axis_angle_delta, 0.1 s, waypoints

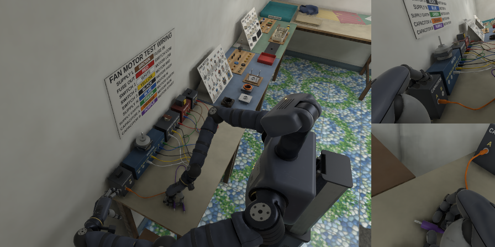R 442 88 -3, -19 38 -91, 92 40 -2, 6, tips 17 32 106, 18 62 108, 7 44 74, -10 41 66, -21 39 60. L 639 240 152, -16 -58 -80, -44 76 -47, 96, tips 15 12 123, 21 -106 124, 4 -106 125, -13 -107 122, -28 -104 102. Camera 188 613 1166, 25 -67 -70, -93 -36 1

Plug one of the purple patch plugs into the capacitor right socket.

right position: 0.0 0.1 0.0; gripper: 0.2; thumb: 0.0 0.1 0.0; index: 0.0 -0.5 0.0; middle: -0.1 0.0 0.0; ring: 0.0 0.0 -0.1; little: 0.0 0.0 0.0
left position: 0.1 0.1 -0.1; rotation: -0.34 -0.19 0.92 0.5
